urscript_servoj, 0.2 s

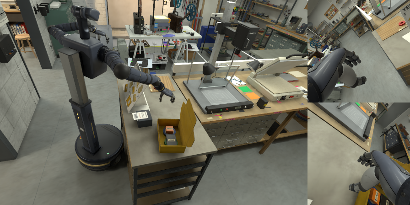R joints 72 133 -105 118 51 -32 60, 200 -645 1016, 0 -1 -100, 66 -75 1, 74, tips 15 2 125, 21 91 126, 4 91 125, -13 92 122, -27 90 109. L joints 89 78 -75 131 88 -55 16, 444 210 1200, 13 -11 -99, -75 64 -17, 44, tips 15 -17 124, 21 -76 125, 4 -76 125, -13 -76 121, -28 -79 110. Torso joints 808. Base. Camera -805 -1044 1860, 69 35 -63, 50 -86 8
servoj([1.2513, 2.3172, -1.8263, 2.0518, 0.8861, -0.5642, 1.0427]) # right
rq_move(58) # right
set_thumb([0.015, 0.002, 0.125]) # right
set_index([0.021, 0.091, 0.126]) # right
set_middle([0.004, 0.091, 0.125]) # right
set_ring([-0.013, 0.092, 0.122]) # right
set_little([-0.027, 0.090, 0.109]) # right
servoj([1.5605, 1.3666, -1.3079, 2.2948, 1.5288, -0.9667, 0.2840]) # left
rq_move(139) # left
set_thumb([0.015, -0.017, 0.124]) # left
set_index([0.021, -0.076, 0.125]) # left
set_middle([0.004, -0.076, 0.125]) # left
set_ring([-0.013, -0.076, 0.121]) # left
set_little([-0.028, -0.079, 0.110]) # left
set_torso([0.808])
set_base([0.000, 0.000, 0.0000])

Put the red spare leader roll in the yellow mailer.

servoj([1.2455, 2.2510, -1.7868, 2.0763, 0.8855, -0.6077, 1.0538]) # right
rq_move(57) # right
set_index([0.021, 0.092, 0.126]) # right
set_middle([0.004, 0.091, 0.126]) # right
set_ring([-0.012, 0.092, 0.122]) # right
set_little([-0.028, 0.093, 0.108]) # right
servoj([1.5603, 1.3674, -1.3079, 2.2949, 1.5294, -0.9665, 0.2834]) # left
rq_move(140) # left
set_index([0.020, -0.076, 0.125]) # left
set_middle([0.004, -0.077, 0.125]) # left
set_ring([-0.013, -0.077, 0.121]) # left
set_little([-0.028, -0.079, 0.109]) # left
set_base([0.000, 0.000, 0.0001])
